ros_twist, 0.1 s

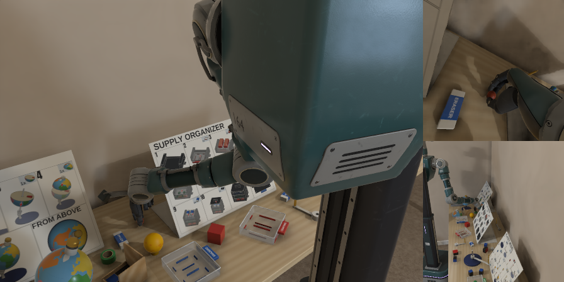R 222 -548 23, 0 0 -100, 2 -100 0, 15, tips 16 32 123, 24 61 124, 6 63 125, -10 40 61, -21 40 55. Base. Camera 257 330 709, -28 -86 -44, -95 31 -2

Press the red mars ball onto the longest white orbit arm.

twist: {linear: {x: 0.000, y: 0.002, z: 0.042}, angular: {x: 0.00, y: 0.00, z: 0.00}}
gripper: {position: 0.000}
thumb: {thumb_x: 0.000, thumb_y: 0.000, thumb_z: 0.000}
index: {index_x: 0.000, index_y: 0.000, index_z: 0.000}
middle: {middle_x: 0.000, middle_y: 0.000, middle_z: 0.000}
ring: {ring_x: 0.000, ring_y: 0.000, ring_z: 0.000}
little: {little_x: 0.000, little_y: 0.000, little_z: 0.000}
cmd_vel: {linear: {x: 0.000, y: 0.000}, angular: {z: 0.00}}
